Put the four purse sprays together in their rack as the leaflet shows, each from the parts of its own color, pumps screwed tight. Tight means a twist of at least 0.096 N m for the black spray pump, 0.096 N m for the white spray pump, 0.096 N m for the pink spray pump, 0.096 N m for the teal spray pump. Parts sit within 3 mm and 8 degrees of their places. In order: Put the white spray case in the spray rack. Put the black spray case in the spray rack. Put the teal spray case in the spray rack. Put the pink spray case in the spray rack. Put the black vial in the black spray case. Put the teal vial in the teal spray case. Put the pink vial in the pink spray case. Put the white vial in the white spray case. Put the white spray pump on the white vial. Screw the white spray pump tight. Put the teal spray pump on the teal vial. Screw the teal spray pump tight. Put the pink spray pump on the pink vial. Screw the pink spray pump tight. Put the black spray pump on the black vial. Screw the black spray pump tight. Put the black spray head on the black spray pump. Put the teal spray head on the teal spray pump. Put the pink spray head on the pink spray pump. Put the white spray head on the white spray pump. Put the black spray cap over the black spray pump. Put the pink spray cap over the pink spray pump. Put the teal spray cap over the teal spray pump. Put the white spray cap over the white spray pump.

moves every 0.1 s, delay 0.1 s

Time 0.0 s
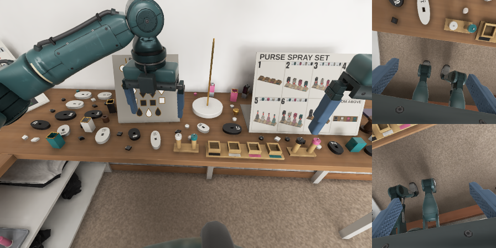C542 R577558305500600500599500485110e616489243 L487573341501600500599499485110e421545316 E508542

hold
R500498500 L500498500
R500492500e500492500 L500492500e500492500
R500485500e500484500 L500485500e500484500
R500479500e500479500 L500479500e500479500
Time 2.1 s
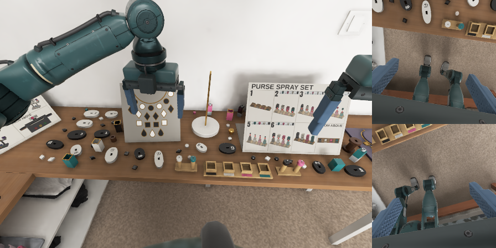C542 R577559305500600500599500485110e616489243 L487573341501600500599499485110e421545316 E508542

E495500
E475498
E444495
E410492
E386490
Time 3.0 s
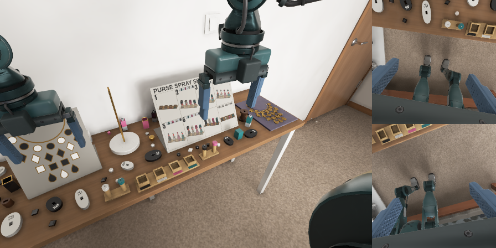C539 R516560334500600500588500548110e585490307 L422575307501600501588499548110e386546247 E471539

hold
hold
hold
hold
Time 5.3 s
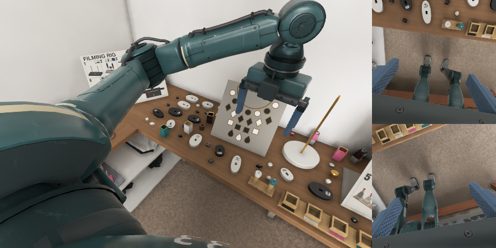C542 R607558252500600500574500433110e604489179 L552573332501600500574499432110e483545348 E542542

hold
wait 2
B504499501
B515498504
B530497508
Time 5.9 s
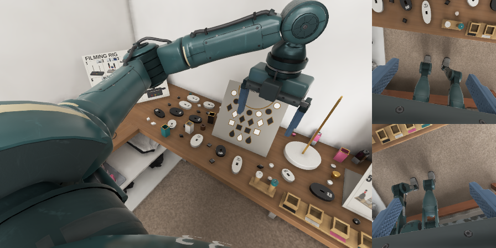C542 R607558252500600500574500432110e606489180 L552573332501600500574499432110e484545349 E542542

B544495512
B553494514
B557493515
B557493515
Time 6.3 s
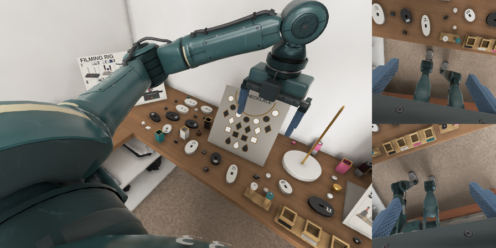C542 R607558252500600500574500432110e604489178 L552573332501600500574499432110e483545348 E542542

B553494514
B545495512
B532496509
B518498506
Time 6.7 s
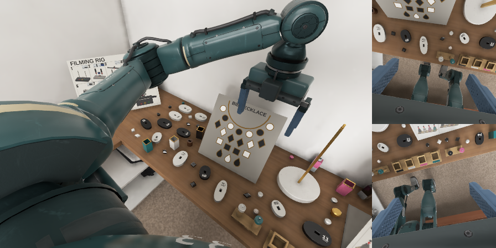C542 R607559252499600500574500432110e604489178 L552574332501600499574499432110e482545347 E542542

hold
hold
hold
hold
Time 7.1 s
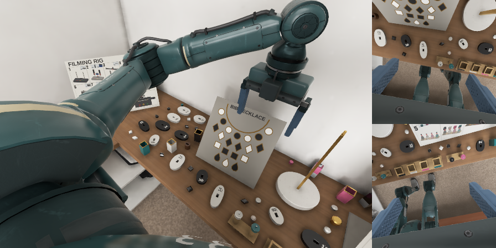C542 R607558252500600500574500432110e605489179 L552573332501600500574499432110e483545348 E542542

hold
hold
hold
L488512509500500500460e481494504
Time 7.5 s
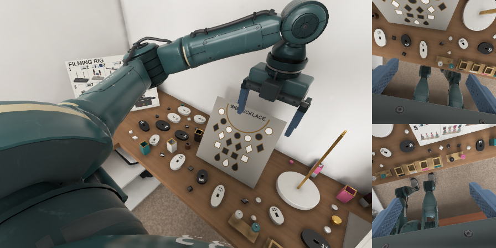C542 R607558252500600500574500432110e604489178 L552573332501600500574499432110e483545348 E542542

L477525518500501500460e465492506
L469531523500501500460e459500505
Re500500500 L468533523500501500460
L468533524500501500460
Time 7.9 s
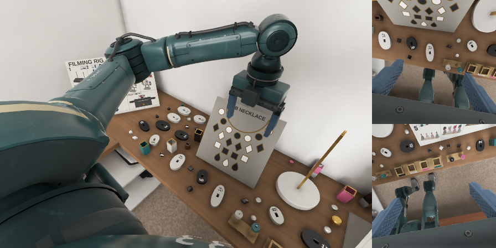C542 R607558252500600500574500432110e604489178 L544581339501600500573499432091e471543349 E542542

L468533524500501500463
L467535524
L467534524
L468534524500501501500
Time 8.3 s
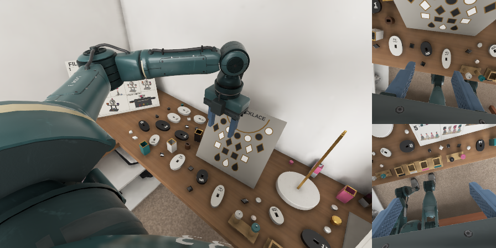C542 R607558252500600500574500432110e604489178 L528599351501600500572499431051e451550348 E542542

L467534525
L468533524
L467534524
L467534524500501500500
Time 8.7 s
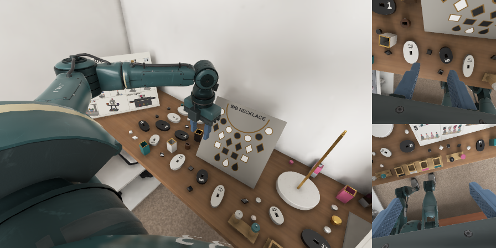C542 R607558252500600500574500432110e604489178 L514614361500600500572500430045e440553344 E542542

L467534525
L468534524
L469533523500501500500
L471530522
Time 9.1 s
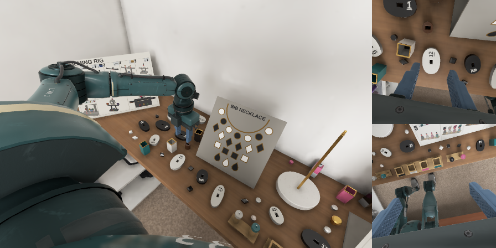C542 R607558252500600500574500432110e604489178 L502627371500600500571499430045e435554342 E542542

L475525519
L485515511501500501500
hold
hold
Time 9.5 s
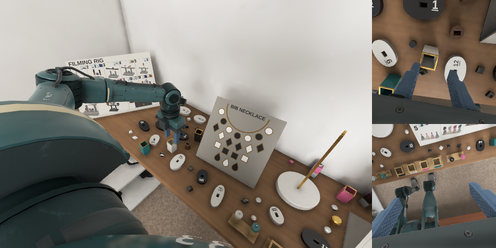C542 R607558252500600500574500432110e604489178 L491638379500600500570500429045e433556341 E542542

hold
L498511504500501499500
L497522508
L498528506
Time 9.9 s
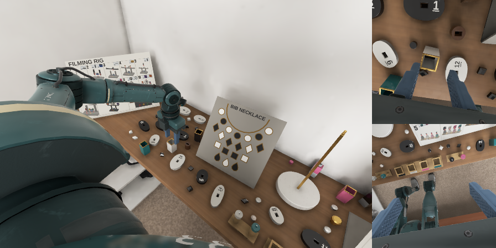C542 R607558252500600500574500432110e604489178 L491639380500600500570500429045e433557341 E542542

L500527502
L500519500
L500509500
L500503500
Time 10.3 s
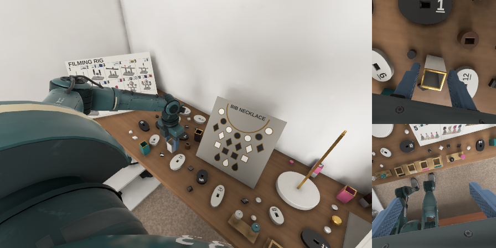C542 R607558252500600500574500432110e604489178 L491650381500600500570500428045e437562341 E542542

hold
hold
L500500500500500500460
L500500500500500500460
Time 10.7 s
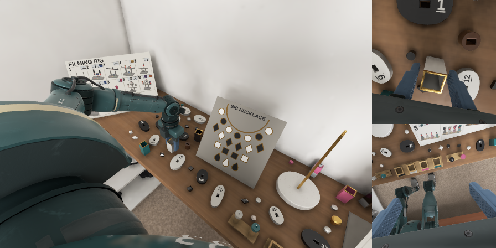C542 R607558252500600500574500432110e604489178 L491651381500600500570500428045e437562341 E542542

L500500500500500500460
L500500500500500500465
hold
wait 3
L500483500
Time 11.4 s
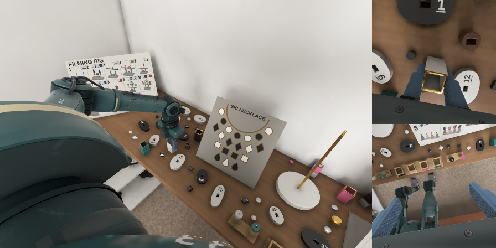C542 R607558252500600500574500432110e604489178 L491651381500600500570500428030e437562341 E542542

L500466500
L502455499
L506455494
L516464481
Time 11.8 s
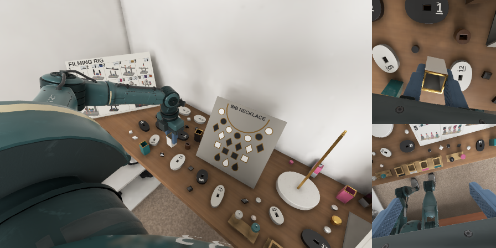C542 R607558252500600500574500432110e604489178 L491639381501600500570500428030e433557341 E542542

L527476468
L533487462500499500500e509497505
L534493460
L534496459
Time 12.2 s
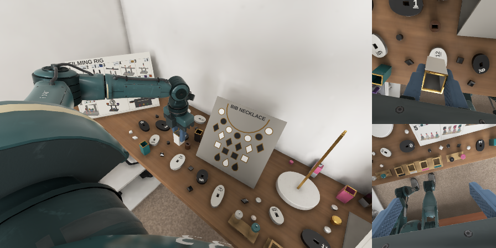C542 R607558252500600500574500432110e604489178 L501627369500600501570500429030e433555341 E542542

L534498459499499500500
L534499459
L534499459
L533499460500500500500
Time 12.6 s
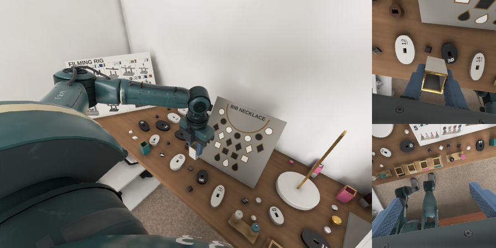C542 R607558252500600500574500432110e604489178 L517626349500600500571500430030e445559345 E542542

L533500460500499500500
L534500459e537510504
L534500459e541509502
L534500459e542510499
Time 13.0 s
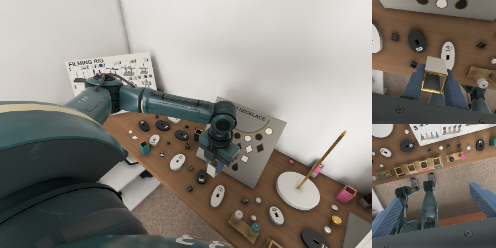C542 R607558252500600500574500432110e604489178 L532625330500600500572500430030e461564346 E542542

L534500459500499499500e544510496
L534500459e545511493
L534500461
L534500459
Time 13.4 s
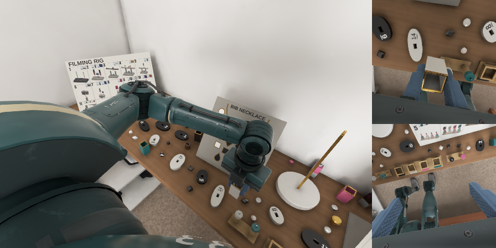C542 R607558252500600500574500432110e604489178 L545626315500600500572500431030e476567344 E542542

L533500459500499500500
L533501460
L534502460
L534503459e543503473
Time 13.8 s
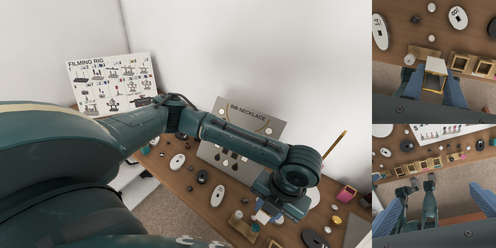C542 R607558252500600500574500432110e604489178 L560626297500600500573500432030e496572337 E542542

L533504460500499499500e540502471
L533507461e537504468
L531513462e533506466
L523522472
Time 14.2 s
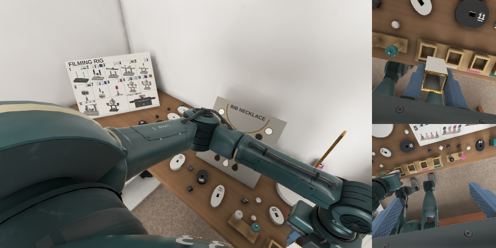C542 R607558252500600500574500432110e604489178 L574628279500600500574500432030e514574323 E542542

L513528484
L506520494
L501507499
hold
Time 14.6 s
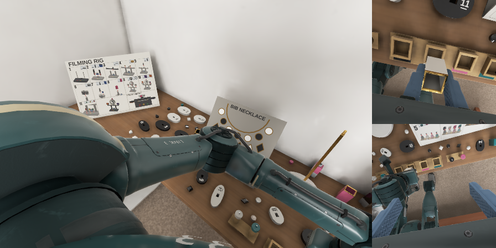C542 R607558252500600500574500432110e604489178 L581637270500600500574500433030e520577314 E542542

hold
L501509502500499500500
L502516504
L501515503
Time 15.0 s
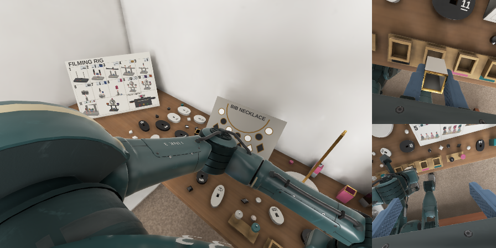C542 R607558252500600500574500432110e604489178 L581640271500600500574500433030e520578314 E542542

L501511501
L500509500
L500508500
L500509500
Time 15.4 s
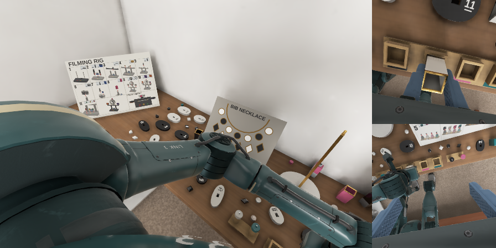C542 R607558252500600500574500432110e604489178 L582645272500600500574500433030e519580312 E542542

L500510500
L500509500
L500507500
hold
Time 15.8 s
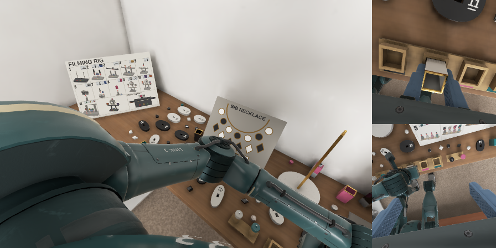C542 R607558252500600500574500432110e604489178 L582649272500600500574500433030e519582311 E542542

hold
L500502500500500500516
hold
hold
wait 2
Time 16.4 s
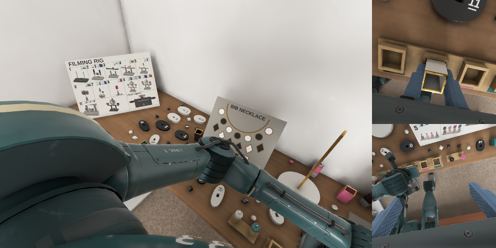C542 R607558252500600500574500432110e604489178 L582649272500600500574500433034e519582311 E542542

hold
hold
hold
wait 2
L500484500
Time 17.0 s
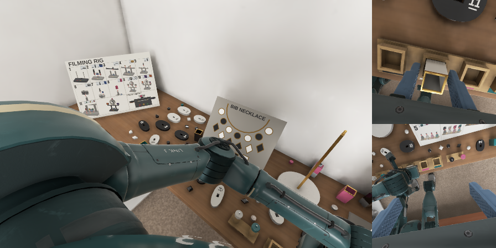C542 R607558252500600500574500432110e604489178 L582650272500600500574500433046e519582311 E542542

L499468501e503485510
L493459505500502500500
L485459511500505500500
L475466520500507500500
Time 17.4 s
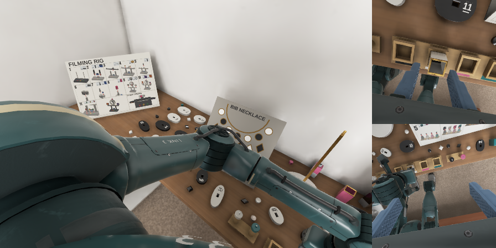C542 R607559252500600500574500432110e604489178 L579636273501600500573499431046e519578315 E542542

L467476527500508500500
L462482531499508499500
L460487531499508499500e459490534
L459489533500509500500
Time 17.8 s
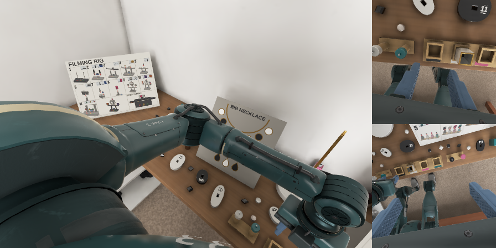C542 R607559252500600500574500432110e604489178 L565625285503600499564498423046e507573329 E542542

L460490533500510500500
L461491534499510499500
L461492535500510499500
L462493535500510499500
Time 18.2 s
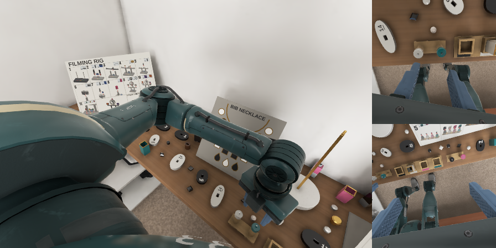C542 R607558252500600500574500432110e604489178 L546620301505600499551497414046e481567344 E542542

L463493536500510499500
L463494537500511499500
L464495537500511499500e446481502
L466496539500511498500
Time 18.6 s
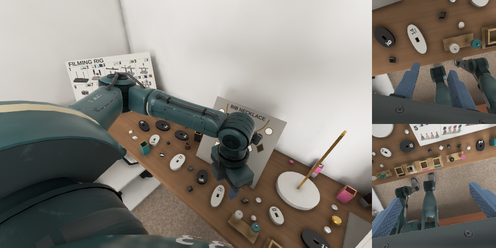C542 R607558252500600500574500432110e604489178 L532618315507600498538496407046e462562347 E542542

L467497541500512498500
L469499543501513498500
L472500543501513498500
L475503544500513498500
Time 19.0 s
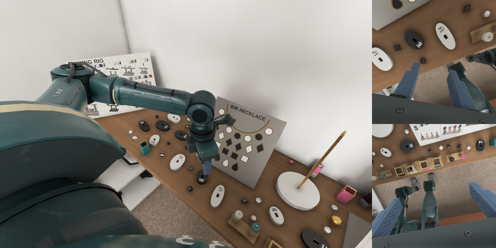C542 R607559252500600500574500432110e604489178 L517617336511599497517495402046e436554343 E542542

L478505547500514497500
L484507549501515496500
L489509550501515496500
L496513549501515497500
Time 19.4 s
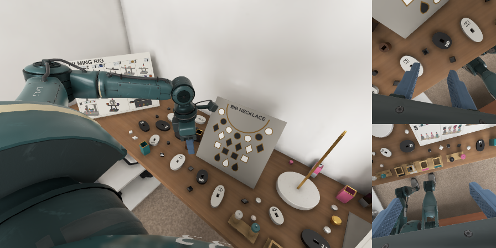C542 R607559252500600500574500432110e604489178 L510619355515599495499495400046e430552340 E542542

L501516549501516497500
L508518547501516496500e525509510
L513519546501516496500e532510511
L518520544501516496500
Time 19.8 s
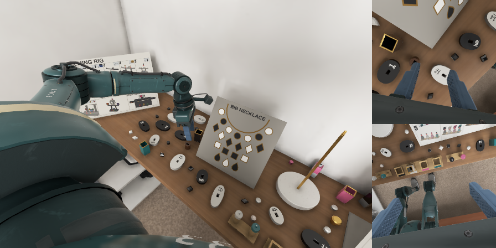C542 R607558252500600500574500432110e604489178 L511626376519598492475496403046e436555343 E542542

L521522542501516496500
L521522538501515496500
L519518531501513497500
L512510517501508498500
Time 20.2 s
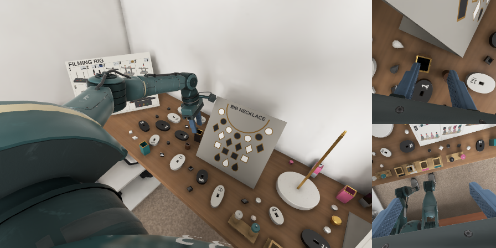C542 R607559252500600500574500432110e604489178 L519635393522597487454499411046e456562346 E542542

hold
L501500500
hold
L501502500
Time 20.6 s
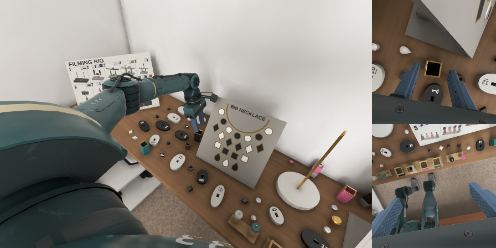C542 R607558252500600500574500432110e604489178 L521637396523596487450500414046e465564346 E542542

L501512500501499500500
L501523499501498500500
L500528499500497501500
L500526499500497501500
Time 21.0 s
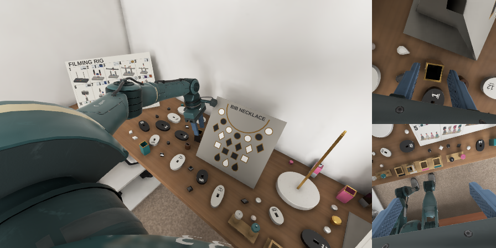C542 R607559252500600500574500432110e604489178 L522644396523597488452500413046e466567346 E542542

L500518499
L500509500
L501504500
hold
